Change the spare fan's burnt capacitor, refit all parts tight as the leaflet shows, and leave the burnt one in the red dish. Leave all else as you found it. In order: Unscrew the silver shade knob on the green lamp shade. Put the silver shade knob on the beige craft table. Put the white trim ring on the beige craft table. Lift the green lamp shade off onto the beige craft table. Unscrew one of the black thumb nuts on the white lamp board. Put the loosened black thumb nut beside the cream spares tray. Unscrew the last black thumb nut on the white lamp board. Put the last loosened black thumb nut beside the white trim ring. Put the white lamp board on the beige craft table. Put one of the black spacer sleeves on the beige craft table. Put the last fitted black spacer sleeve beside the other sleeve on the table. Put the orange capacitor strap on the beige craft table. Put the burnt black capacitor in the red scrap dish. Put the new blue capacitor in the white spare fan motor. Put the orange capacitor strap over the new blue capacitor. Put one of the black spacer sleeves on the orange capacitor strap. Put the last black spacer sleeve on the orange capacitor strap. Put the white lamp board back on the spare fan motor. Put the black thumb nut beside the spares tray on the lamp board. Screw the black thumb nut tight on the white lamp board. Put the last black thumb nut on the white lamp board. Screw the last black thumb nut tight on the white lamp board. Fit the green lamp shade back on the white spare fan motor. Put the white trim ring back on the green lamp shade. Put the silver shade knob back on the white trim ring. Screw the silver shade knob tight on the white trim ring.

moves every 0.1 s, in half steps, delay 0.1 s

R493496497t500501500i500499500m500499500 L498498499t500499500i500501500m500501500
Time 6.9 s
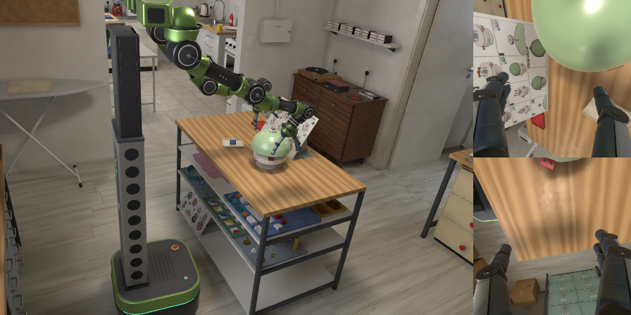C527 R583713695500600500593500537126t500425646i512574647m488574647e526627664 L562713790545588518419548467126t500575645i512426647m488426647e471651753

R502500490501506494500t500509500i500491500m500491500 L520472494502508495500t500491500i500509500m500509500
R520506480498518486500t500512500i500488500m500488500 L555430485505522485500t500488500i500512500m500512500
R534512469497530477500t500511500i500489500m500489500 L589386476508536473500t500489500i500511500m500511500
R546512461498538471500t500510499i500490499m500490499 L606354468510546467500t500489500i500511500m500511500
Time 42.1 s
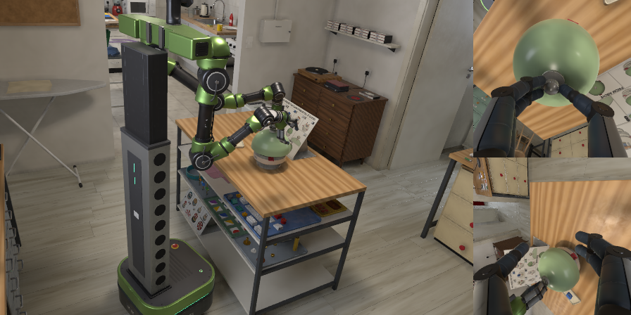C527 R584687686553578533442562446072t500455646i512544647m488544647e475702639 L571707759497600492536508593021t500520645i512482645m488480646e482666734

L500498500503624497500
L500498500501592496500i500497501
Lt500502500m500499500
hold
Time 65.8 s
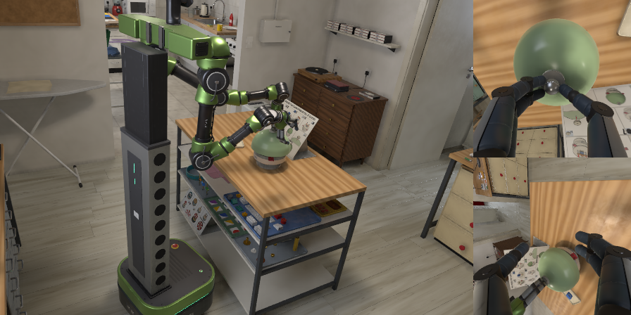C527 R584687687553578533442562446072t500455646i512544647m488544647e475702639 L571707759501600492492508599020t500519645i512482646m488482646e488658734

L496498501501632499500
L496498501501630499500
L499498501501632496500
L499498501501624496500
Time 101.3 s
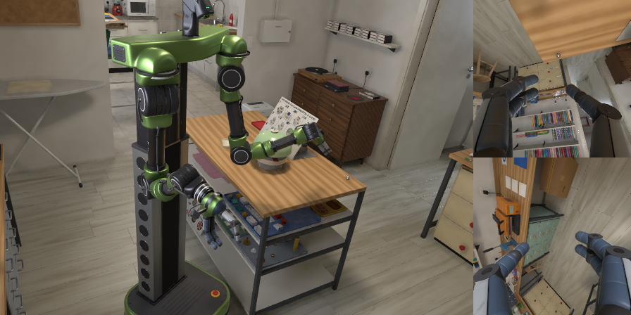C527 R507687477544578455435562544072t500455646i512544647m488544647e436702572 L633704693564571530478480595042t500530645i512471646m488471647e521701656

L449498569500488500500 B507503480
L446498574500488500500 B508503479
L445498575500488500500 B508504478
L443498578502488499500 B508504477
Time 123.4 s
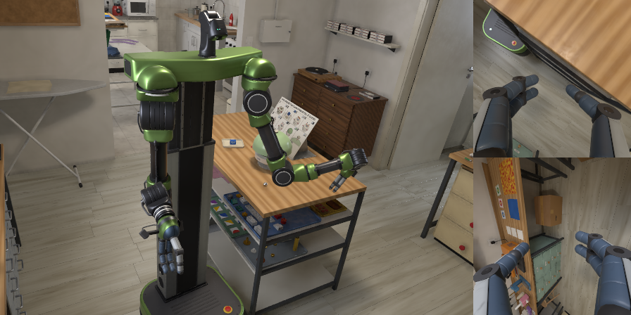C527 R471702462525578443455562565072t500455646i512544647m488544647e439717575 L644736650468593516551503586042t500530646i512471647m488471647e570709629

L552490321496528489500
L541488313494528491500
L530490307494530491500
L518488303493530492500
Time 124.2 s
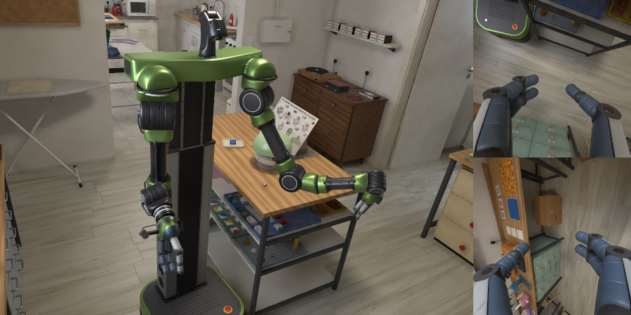C527 R471702462525578443455562565072t500455646i512544647m488544647e439717576 L657733590483597519576501565042t500530646i512471647m488471647e578701606

L453482297492528494500
L439480299492530494500
L427478300492530494500
L413478307491528496500
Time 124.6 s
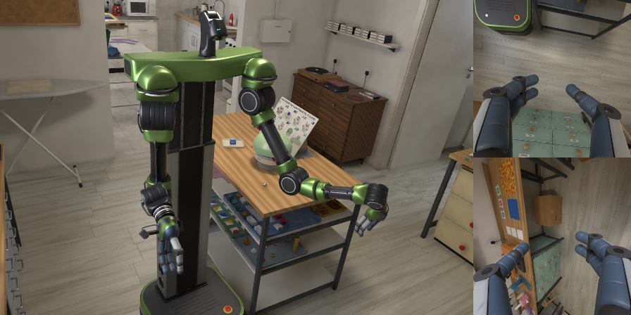C527 R471702462525578443455562565072t500455646i512544647m488544647e439717576 L651731558489598518585500553042t500530646i512471647m488471647e576697592

L402476311491528496500
L390478320491526496500
L381478328491526496500
L371478338490526497500
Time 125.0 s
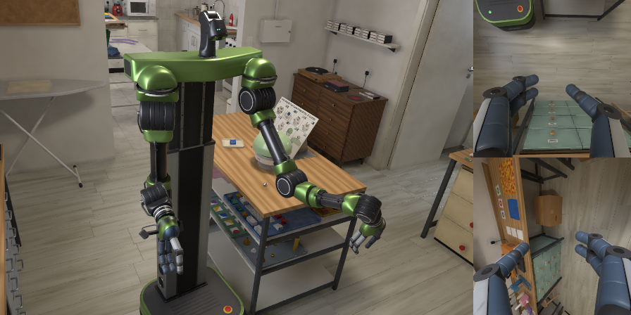C527 R471702461525578443455562565072t500455646i512544647m488544647e439717576 L636727528494599515592499539042t500530646i512471647m488471647e571692579

L365478346490526497500
L358478356490526497500
L352478364491526498500
L349478374491524498500
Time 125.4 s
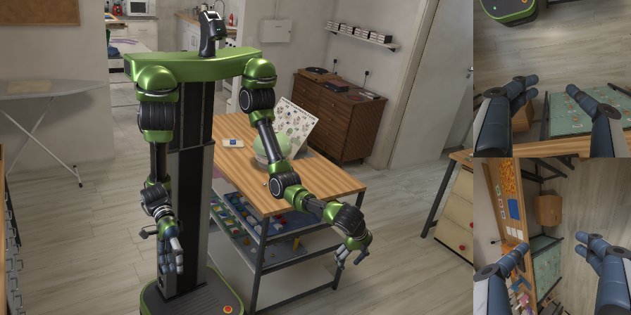C527 R470702461525578443455562565072t500455646i512544647m488544647e439717576 L616724502498599511597499525042t500530646i512471647m488471647e562687568

L346476385491524498500
L347478397492522501500
L344476408492522501500
L346478419492522501500
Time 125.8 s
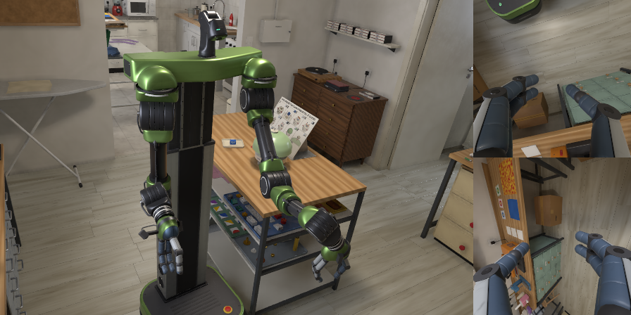C527 R470702461525578443455562565072t500455646i512544647m488544647e439717576 L592721483501600507599498512042t500530646i512471647m488471647e551682559

L347478427492520501500
L350478437493520500500
L354478445494518501500
L359480454494518501500
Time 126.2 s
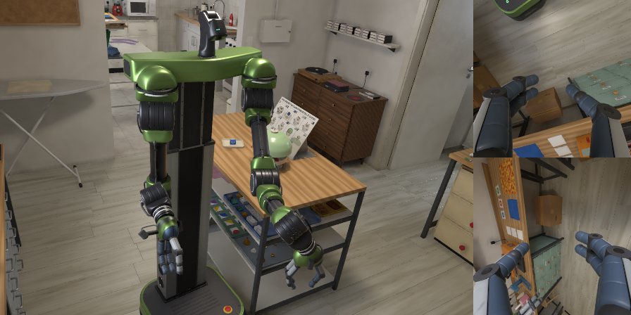C527 R470702461525578443455562565072t500455646i512544647m488544647e439717576 L568718470501600503600499501042t500530646i512471647m488471647e540678553

L373482462493516502500
L410488477
hold
hold
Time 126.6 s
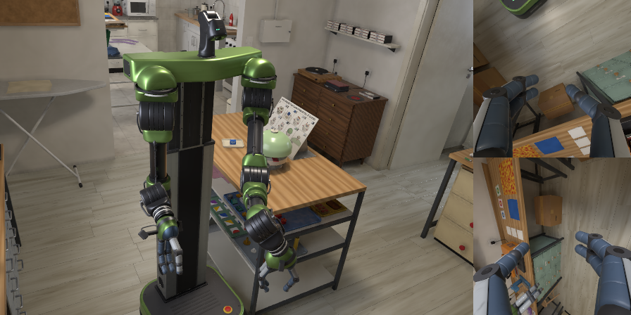C527 R470702461525578443455562565072t500455646i512544647m488544647e439717576 L547715463501600500600499492042t500530646i512471647m488471647e530674550

L494498501
L499498502
hold
L500496503
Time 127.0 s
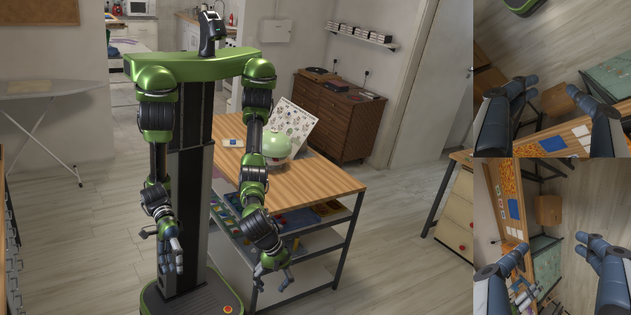C527 R470702461525578443455562565072t500455646i512544647m488544647e439717576 L545715462500600500600499492042t500530646i512471647m488471647e529673550

R500488503e500490497 L500488503e501486498
R500472503e500474497 L502472504e501470498
R500452503e501458496 L502452504e501454498
R500438503e500448493 L501438506e500442497
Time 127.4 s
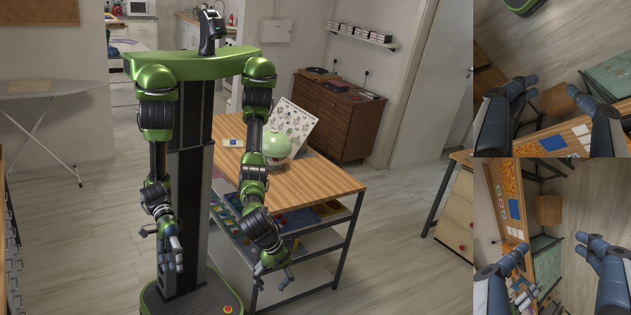C527 R470700461525578443455562565072t500455646i512544647m488544647e439716576 L545713462500600500600500492042t500530646i512471647m488471647e529672550

R499430504e502444491 L501432506e500438497
R500434503e500442493 L499434504e500436497
R500446503e500442503 L500446503e501438498
R502466504e498456506 L500466503e501454498
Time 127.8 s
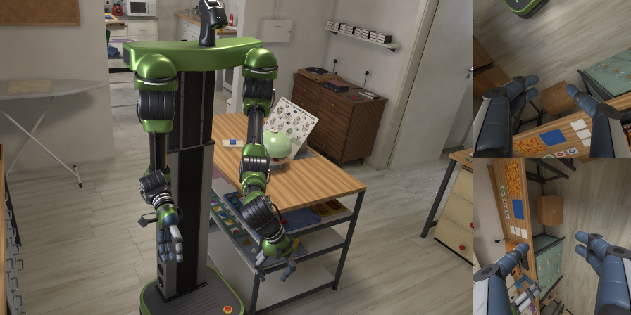C527 R470689461525578443455562565072t500455646i512544647m488544647e439707575 L545702462500600500600499492042t500530646i512471647m488471647e529663550

hold
hold
R500496503
hold
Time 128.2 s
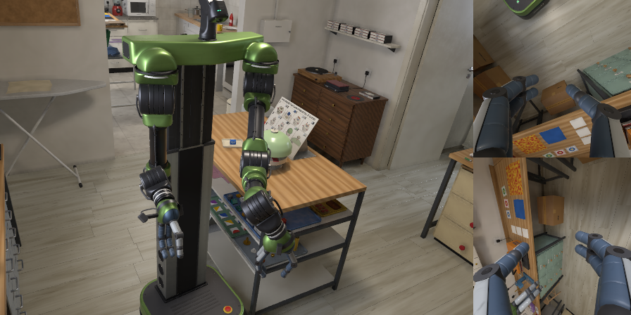C527 R470687461525578443455562565072t500455646i512544647m488544647e439702576 L545700462500600500600500492042t500530646i512471647m488471647e529658550

hold
B499499503
B495498513
B490495529
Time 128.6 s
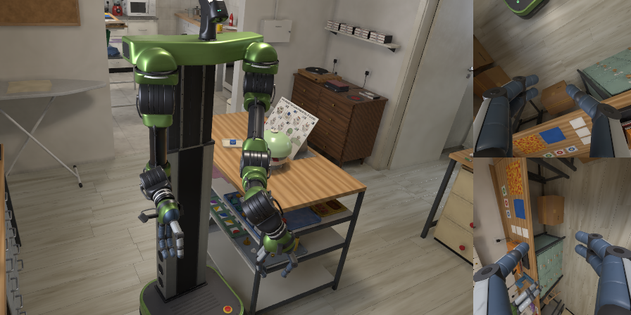C527 R471687461525578443455562565072t500455646i512544647m488544647e439702576 L546700463500600500600500492042t500530646i512471647m488471647e529658550

B485492545
B481489557
B477488566
B476487570
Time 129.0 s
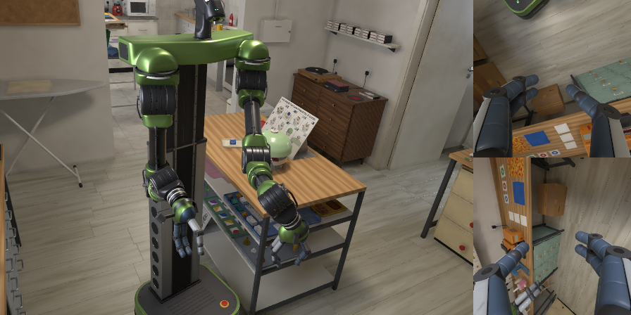C527 R486687466533578447446562557072t500455646i512544647m488544647e438702575 L559700478500600500600500506042t500530646i512471647m488471647e530658560

B476487570
B478487566
B481489558
B485491547
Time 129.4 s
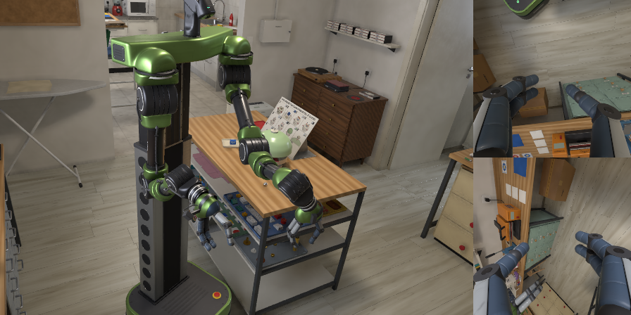C527 R505686476543578455436562545072t500455646i512544647m488544647e436702573 L574699503501600500596500526042t500530646i512471647m488471647e530658577

B489495532
B494498516
B497501510
B496503519
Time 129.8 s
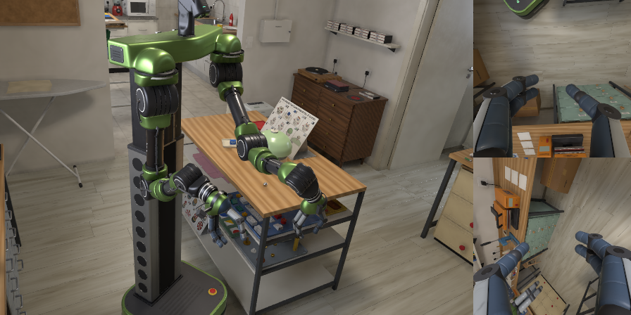C527 R512687481546578458432562540072t500455646i512544647m488544647e436702572 L579700513501600500594500534042t500530646i512471647m488471647e529658586

B492505535
B488507550
B485509561
B483510568
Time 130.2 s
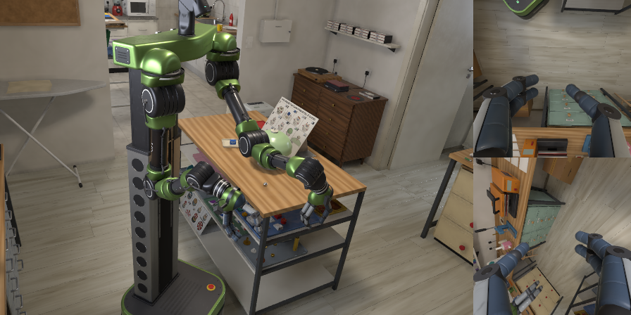C527 R526687493551578464428561532072t500455646i512544647m488544647e439702574 L589700532501600500589499545042t500530646i512471647m488471647e530659597

B483510571
B483509569
B485509564
B487508554
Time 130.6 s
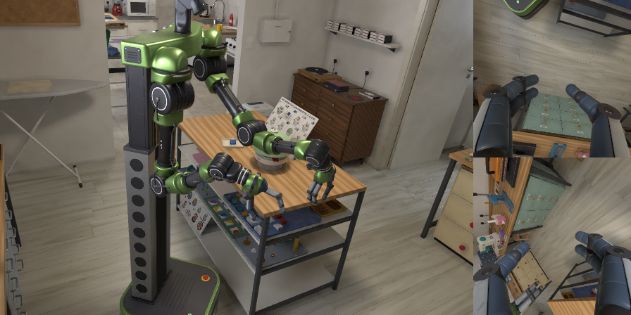C527 R546686518557578475423562517072t500455646i512544647m488544647e444702579 L600700570501600500578500562042t500530646i512471647m488471647e529658620

B491506541
B494503525
B498502512
B500503512
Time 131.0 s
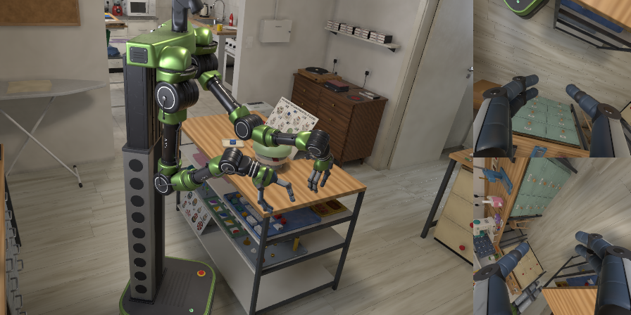C527 R555686533559578481422562508072t500455646i512544647m488544647e448702583 L603700590501600500571500570042t500530646i512471647m488471647e526658634

B501508525
B501513541
B501517554
B501520564
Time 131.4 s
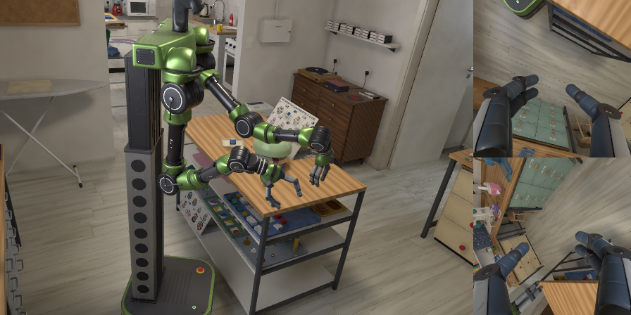C527 R565687546561578487421562502072t500455646i512544647m488544647e452702587 L607700607501600501565499576042t500530646i512471647m488471647e527658643

B501522570
B501523570
B500521567
B500518560
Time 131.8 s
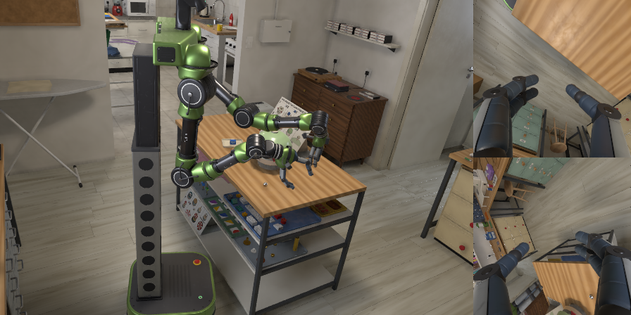C527 R581687583562578499423561485072t500455646i512544647m488544647e462702599 L610700652501600500548500588042t500530646i512471647m488471647e524658669

B501514549
B501511534
B500506518
B500503510
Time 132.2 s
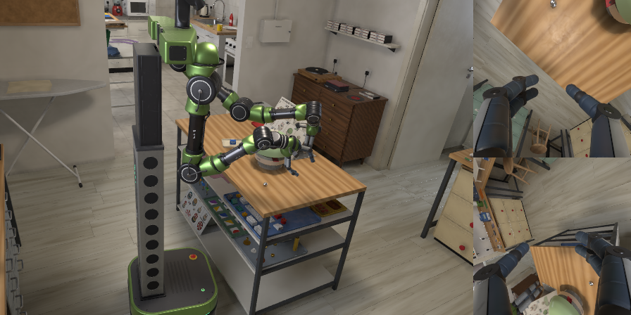C527 R587686607562578507425561475072t500455646i512544647m488544647e468702609 L607700679501600500537500593042t500530646i512471647m488471647e519658687

B500504517
B499509532
B497513547
B496517558
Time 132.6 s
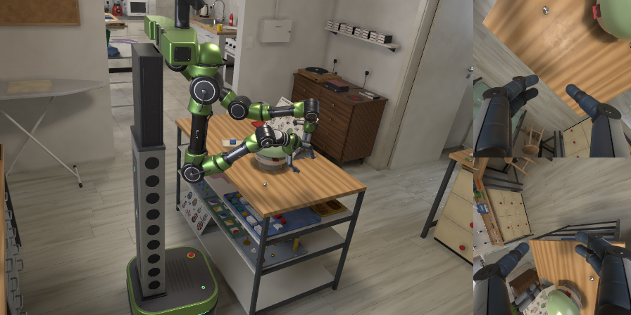C527 R589687618561578512427562471072t500455646i512544647m488544647e470702612 L605700691500600501530499595042t500530646i512471647m488471647e516658694

B496519566
B496520570
B496519570
B496518565
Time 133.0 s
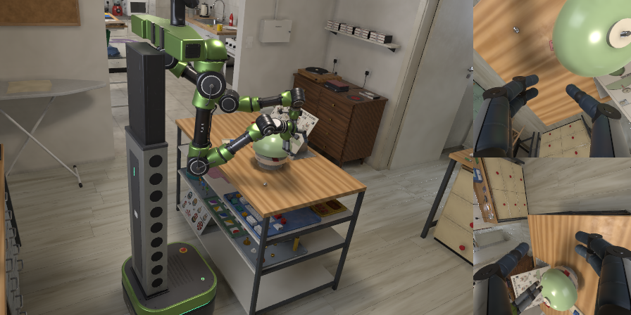C527 R588686657558578523434561456072t500455646i512544647m488544647e473702625 L589700731501600500511500599042t500530646i512471647m488471647e503659714

B496515556
B497512543
B499508528
B500504512
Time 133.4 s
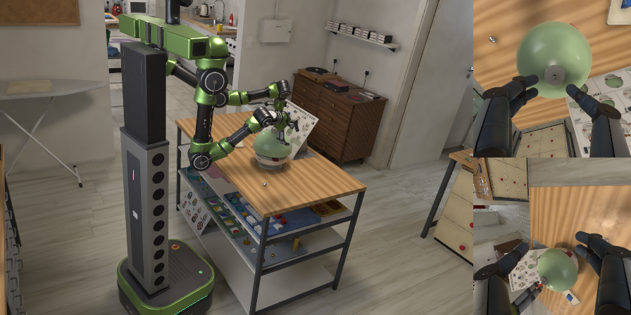C527 R583686684554578532442562447072t500455646i512544647m488544647e474702637 L572700757501600500496500600042t500530646i512471647m488471647e489658729

hold
hold
hold
hold
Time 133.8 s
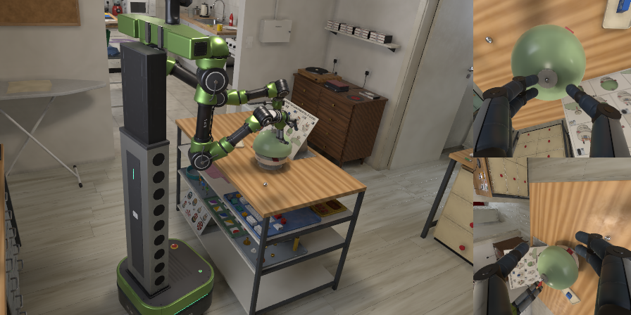C527 R583687686553578533442562447072t500455646i512544647m488544647e474702638 L572700759500600500494500600042t500530646i512471647m488471647e487658731

hold
hold
hold
hold
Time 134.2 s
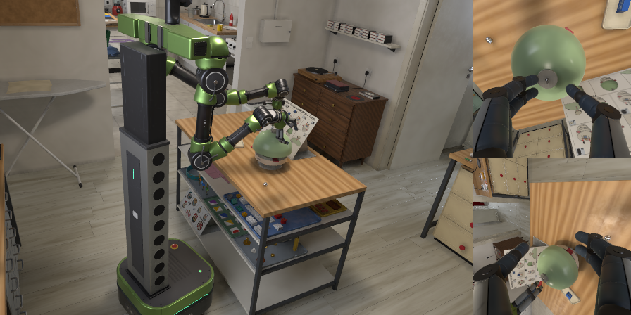C527 R583686686553578533442562447072t500455646i512544647m488544647e474702638 L571700759500600500494500600042t500530646i512471647m488471647e487658731

hold
L499508496t500503500i500497500m500497500
L501518493
L503524492
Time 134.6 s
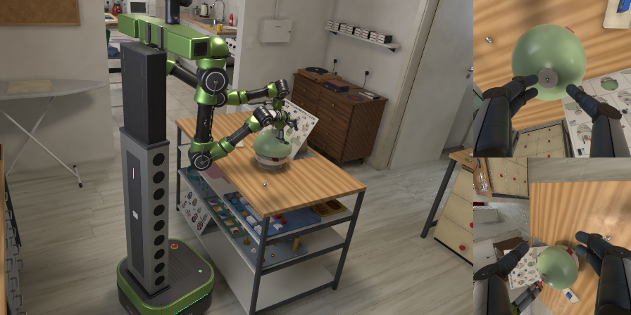C527 R583687685553578533442562447072t500455646i512544647m488544647e474702638 L572700759500600501494499600045t500532646i512470647m488470647e487658731

L504524490499500501500
L503518492
L501514493
L500508497
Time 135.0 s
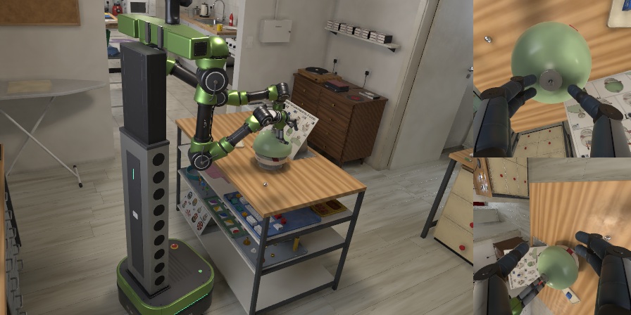C527 R583687686553578533442562447072t500455646i512544647m488544647e474702638 L573704757500600500494500600048t500533646i512468647m488468647e487657730

L499504499
hold
hold
hold
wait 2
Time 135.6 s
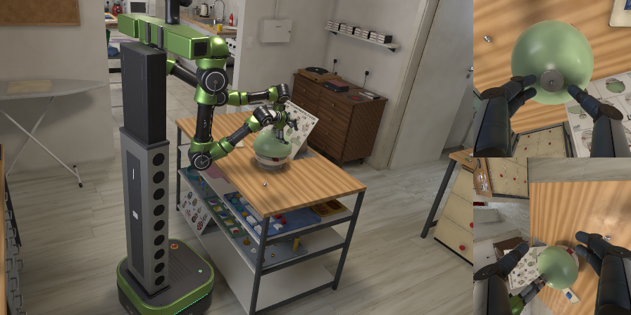C527 R583687686553578533442562447072t500455646i512544647m488544647e474702638 L573705757500600500494500600048t500533646i512468647m488468647e488657730

L493498501
hold
hold
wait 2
Lt500502501i500498501m500498501
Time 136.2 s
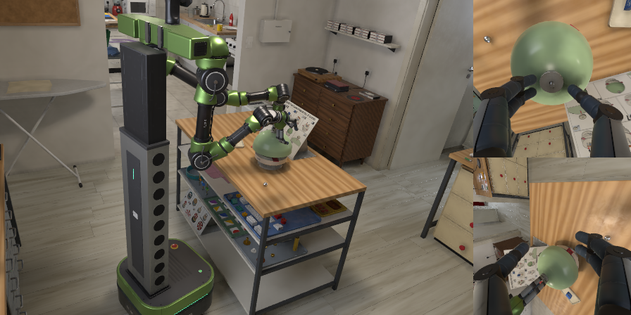C527 R583687686553578533442562447072t500455646i512544647m488544647e474702638 L573705757500600500494500600048t500533646i512468647m488468647e487657730

Lt500512503i500488503m500488503
Lt500524503i500476503m500476503
Lt500532501i500465500m500466500
Lt500528498i500469497m500469497
Lt500520496
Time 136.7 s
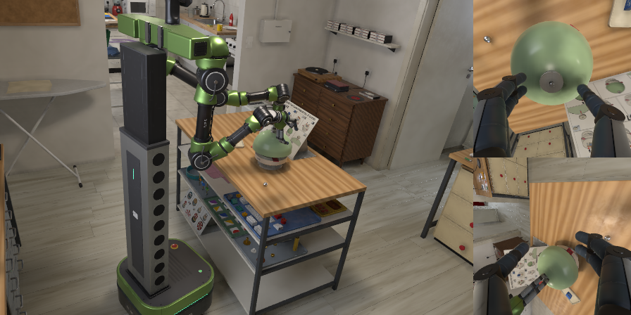C527 R583687686553578533442562447072t500455646i512544647m488544647e474702638 L573705757500600500494500600092t500555649i512446650m488446650e487657730

hold
hold
hold
L497500500t500492500i500508500m500508500
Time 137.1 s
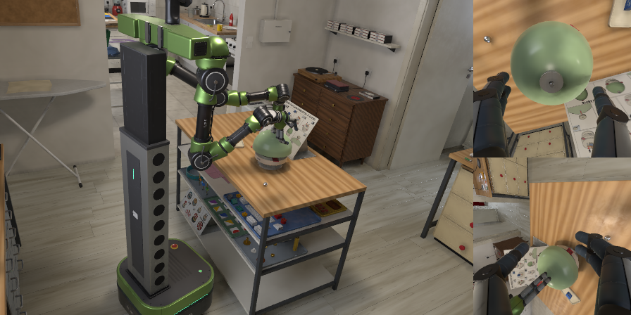C527 R583687686553578533442562447072t500455646i512544647m488544647e474702638 L573705757500600500494500600126t500575646i512427647m488426647e487657730

L497504500t500488500i500512500m500512500
L497506500t500489499
L497508500t500490499i500510499m500510499
L497508500t500489499i500510499m500510499
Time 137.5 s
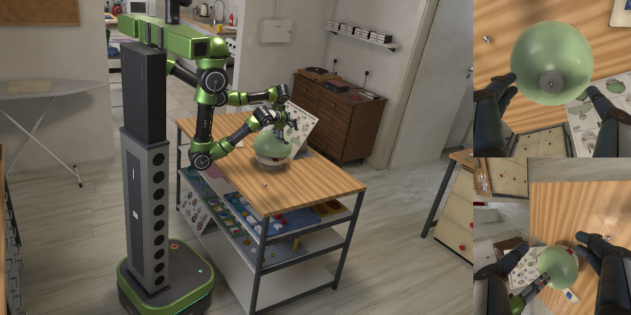C527 R583687686553578533442562447072t500455646i512544647m488544647e474702638 L573706757500600500494500600107t500563645i512438647m488438647e487657730

L497508500t500488500i500511499m500511499
L497506500t500487500i500512500m500512500
L497506500t500487495i500513496m500513496
L497506500t500487490i500513491m500513491
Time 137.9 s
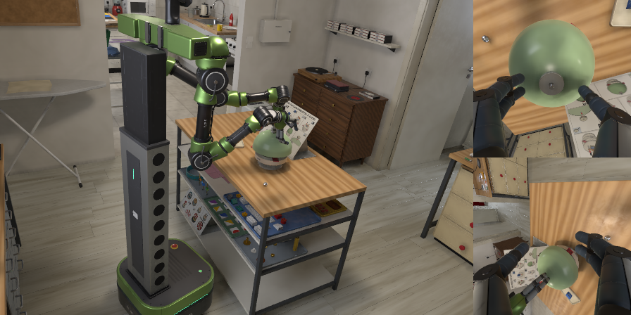C527 R583687686553578533442562447072t500455646i512544647m488544647e474702638 L573708757500600500494500600079t500548645i512452646m488452646e488657730

L497508500t500487485i500513485m500513485
L497508500t500492499i500506499m500506499
L497508500t500499497i500501497m500501497
L497508500t500496498i500502499m500503499
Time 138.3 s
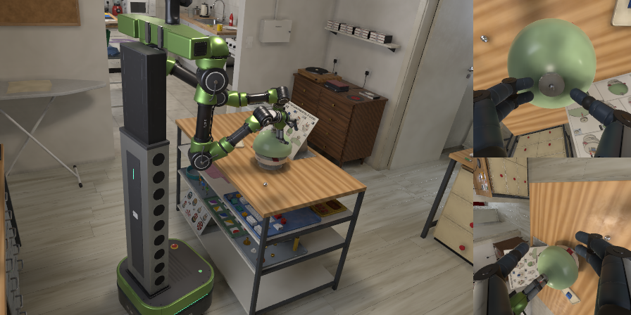C527 R583687686553578533442562447072t500455646i512544647m488544647e474702638 L573709757500600500494500600052t500535636i512465637m488465637e488657730

L499508499t500486492i500511494m500511494
L499510499t500499497i500501497m500501497
L496514499t500494497i500505498m500504498
L496518499t500507500i500496498m500496498
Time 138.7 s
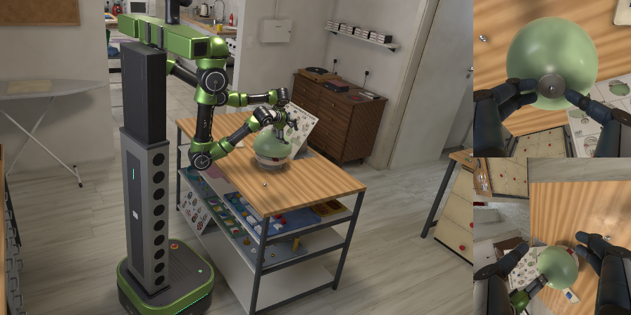C527 R583687686553578533442562447072t500455646i512544647m488544647e474702638 L573711757500600500494500600040t500528631i512471633m488471633e488657730

L494522500t500505499i500497498
L497520500
L497514500
L497508500
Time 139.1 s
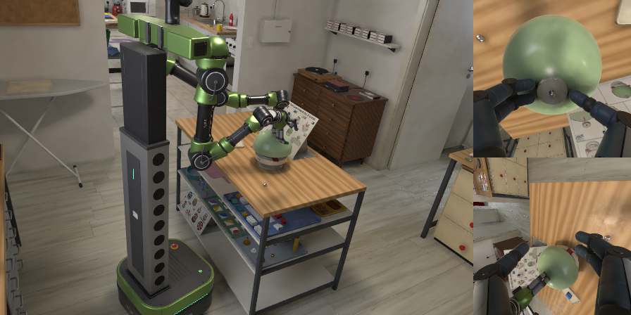C527 R583687686553578533442562447072t500455646i512544647m488544647e474702638 L573714757500600500494500600047t500533630i512468631m488468631e488657730

L497504500
hold
hold
hold
Lt500495500i500505500m500505500
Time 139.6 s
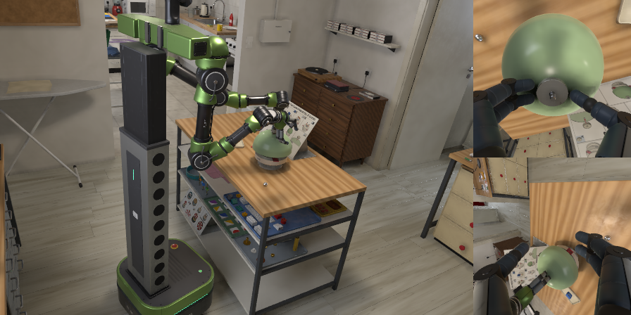C527 R583687685553578533442562447072t500455646i512544647m488544647e474702638 L573715757500600500494500600048t500533629i512468631m488468631e488657730

hold
Lt500495500m500505500
L496500501t500495500i500505500m500505500
L496496501t500497500i500505500m500505500
L496492501t500499500i500501500m500500499
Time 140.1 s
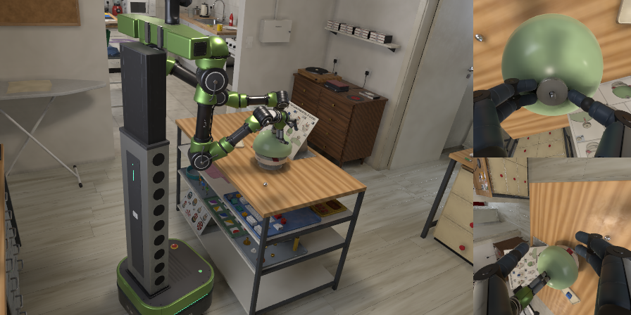C527 R583687685553578533442562447072t500455646i512544647m488544647e474702638 L573715757500600500494500600040t500530630i512471631m488473631e488657730

L496486499t500497498i500500499m500501499
L496478499t500496498i500501499m500502499
L496470499i500502499
L496462499t500498500
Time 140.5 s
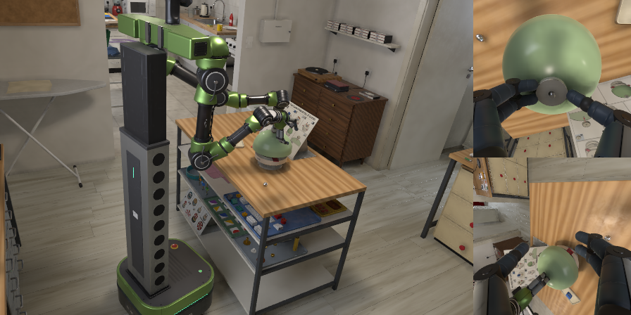C527 R583687686553578533442562447072t500455646i512544647m488544647e474702638 L573713757500600500494500600038t500528629i512473631m488473630e488657730

L497464500
L497474500
L496484501
hold
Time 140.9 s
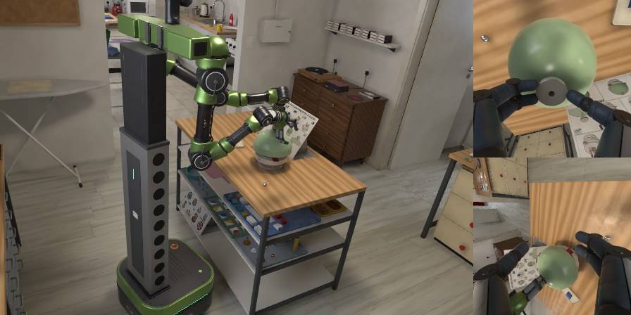C527 R583687686553578533442562447072t500455646i512544647m488544647e474702638 L573708757500600500494500600038t500528630i512473630m488474630e488657730

L496496501
hold
hold
L486464500500504497500
L469438500500510497500
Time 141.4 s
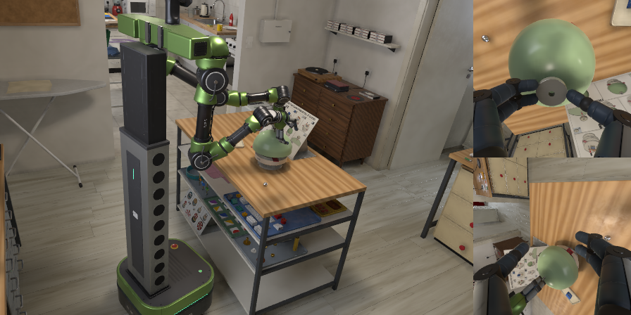C527 R583687686553578533442562447072t500455646i512544647m488544647e474702638 L573708757500600500494500600038t500528630i512473630m488474630e488657730

L431446502500524497500
L391478499500536500500
L361524500500544500500t500496498
L347562500500550500500i500503499m500503499
